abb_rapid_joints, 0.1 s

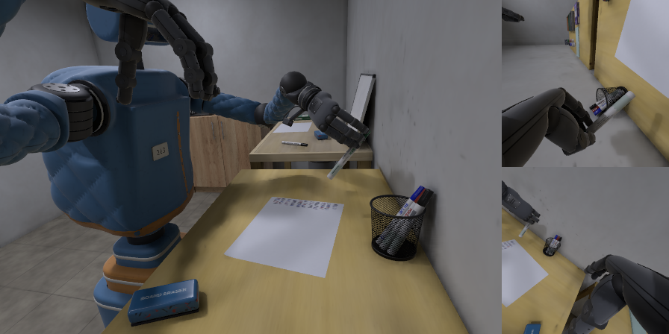R joints 81 70 -14 124 86 -115 41, 424 -382 1095, 0 0 -100, 100 0 0, 96, tips 17 -13 122, 29 106 124, 6 107 125, -18 107 121. L joints 79 13 -59 91 41 -56 -39, 679 -51 945, 81 -1 -59, 0 100 -2, 8, tips 17 -31 124, 24 -56 124, 6 -55 124, -13 -51 121. Torso joints 230. Camera 615 -683 1100, -27 91 -32, 96 26 -9
T_ROB_R: MoveAbsJ [80.7,70.2,-14.1,123.9,86.3,-115.3,41.0], vmax, fine, tool0;
T_ROB_R: g_MoveTo 96.0;
T_ROB_R: Set_thumb [16.8,-12.6,122.0];
T_ROB_R: Set_index [29.1,105.9,123.5];
T_ROB_R: Set_middle [5.6,106.9,124.6];
T_ROB_R: Set_ring [-18.0,106.8,121.1];
T_ROB_L: MoveAbsJ [79.1,13.4,-59.2,91.4,41.3,-56.1,-39.1], vmax, fine, tool0;
T_ROB_L: g_MoveTo 8.2;
T_ROB_L: Set_thumb [16.9,-30.8,123.6];
T_ROB_L: Set_index [24.3,-56.4,124.4];
T_ROB_L: Set_middle [5.6,-54.7,124.3];
T_ROB_L: Set_ring [-12.9,-51.2,121.0];
Set_torso [229.5];

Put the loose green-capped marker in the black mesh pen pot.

T_ROB_L: MoveAbsJ [79.1,9.7,-60.9,88.9,31.1,-51.3,-38.9], vmax, fine, tool0;
T_ROB_L: g_MoveTo 0.0;
T_ROB_L: Set_thumb [18.0,-47.7,118.2];
T_ROB_L: Set_index [23.3,-47.4,120.9];
T_ROB_L: Set_middle [5.6,-51.6,123.3];
T_ROB_L: Set_ring [-13.0,-48.5,119.8];
